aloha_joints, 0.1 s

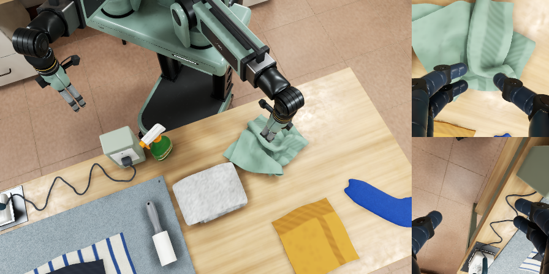R joints -14 114 45 -3 -110 -58, 482 -76 1163, 8 -4 -100, 33 94 -1, 87, tips 0 -55 146, 12 48 147, -12 48 147. L joints 57 97 23 -3 -98 -81, 275 544 1026, -5 1 -100, -92 40 5, 30, tips 0 24 146, 12 -23 147, -12 -22 147. Torso joints 707. Camera 700 507 2008, -30 -16 -94, -41 91 -2
[0.999, 1.693, 0.023, -0.053, -1.710, -1.414, 0.24, 0.000, 0.024, 0.146, 0.012, -0.023, 0.147, -0.012, -0.022, 0.147, -0.243, 1.992, 0.045, -0.059, -1.921, -1.013, 0.69, 0.000, -0.055, 0.146, 0.012, 0.048, 0.147, -0.012, 0.048, 0.147, 0.707]

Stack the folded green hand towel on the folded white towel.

[1.150, 1.630, 0.011, 0.006, -1.655, -1.711, 0.24, 0.000, 0.025, 0.145, 0.012, -0.023, 0.147, -0.012, -0.023, 0.147, -0.378, 1.988, 0.075, -0.084, -1.921, -0.690, 0.55, 0.000, -0.047, 0.146, 0.012, 0.037, 0.147, -0.012, 0.037, 0.147, 0.707]
